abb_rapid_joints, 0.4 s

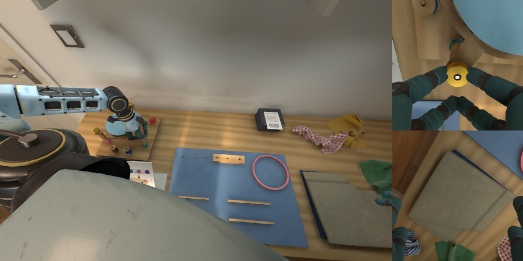R joints 60 95 -64 113 91 -85 -41, 377 -441 282, 0 0 -100, 50 87 1, 112, tips 19 -66 131, 19 66 131, -19 66 131, -19 -66 131. L joints 67 102 -101 121 79 -55 -134, 299 417 140, 4 -7 -100, 91 43 1, 13, tips 18 14 129, 19 -15 131, -19 -4 131, -19 4 129. Torso joints 809. Base. Head 29 57. Camera 112 32 715, 47 26 -84, 48 -88 0
T_ROB_R: MoveAbsJ [59.7,94.5,-63.6,112.8,90.7,-85.3,-41.4], vmax, fine, tool0;
T_ROB_R: g_MoveTo 111.7;
T_ROB_R: Set_thumb [18.6,-65.9,131.1];
T_ROB_R: Set_index [18.6,65.7,131.2];
T_ROB_R: Set_middle [-18.6,65.7,131.2];
T_ROB_R: Set_ring [-18.6,-65.7,131.2];
T_ROB_L: MoveAbsJ [66.8,101.5,-101.1,121.0,78.9,-55.1,-133.7], vmax, fine, tool0;
T_ROB_L: g_MoveTo 13.0;
T_ROB_L: Set_thumb [18.2,14.4,129.4];
T_ROB_L: Set_index [18.6,-14.8,131.1];
T_ROB_L: Set_middle [-18.6,-4.3,130.5];
T_ROB_L: Set_ring [-18.6,3.9,129.2];
Set_torso [808.8];
Set_base [0.0,0.0,0.0];
Set_head [28.6,57.3];

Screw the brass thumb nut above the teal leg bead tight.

T_ROB_R: MoveAbsJ [59.8,94.4,-63.5,112.8,90.7,-85.5,-41.3], vmax, fine, tool0;
T_ROB_L: MoveAbsJ [66.5,101.2,-101.1,120.5,79.3,-55.0,-138.1], vmax, fine, tool0;
T_ROB_L: g_MoveTo 0.6;
T_ROB_L: Set_thumb [18.2,7.0,127.1];
T_ROB_L: Set_index [18.6,1.7,124.5];
T_ROB_L: Set_middle [-18.6,8.0,123.2];
T_ROB_L: Set_ring [-18.6,-6.5,124.1];
Set_head [28.6,57.2];
